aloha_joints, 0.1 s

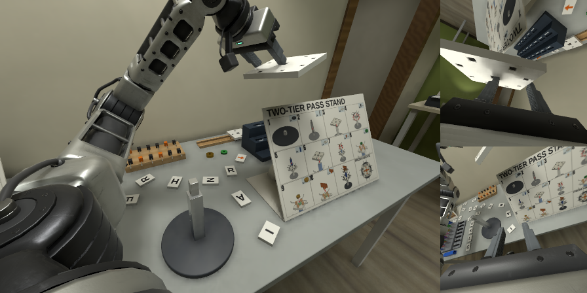R joints 111 41 -85 103 -54 52 -5, 431 11 1053, 13 80 -59, 93 -30 -20, 36. L joints 94 66 -44 108 72 -89 -140, 497 336 1131, 84 -5 -53, -2 99 -12, 57. Torso joints 257. Base. Head 48 29. Camera 101 68 1156, 58 65 -49, 74 -67 0
[1.633, 1.151, -0.774, 1.878, 1.261, -1.549, -2.448, 0.52, 1.940, 0.707, -1.486, 1.794, -0.938, 0.910, -0.080, 0.33, 0.257, 0.000, 0.000, 0.000, 0.839, 0.507]

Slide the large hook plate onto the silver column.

[1.617, 1.069, -0.776, 1.892, 1.332, -1.523, -2.555, 0.43, 1.852, 0.787, -1.498, 1.861, -0.868, 0.719, 0.157, 0.33, 0.257, 0.000, 0.000, 0.000, 0.839, 0.507]
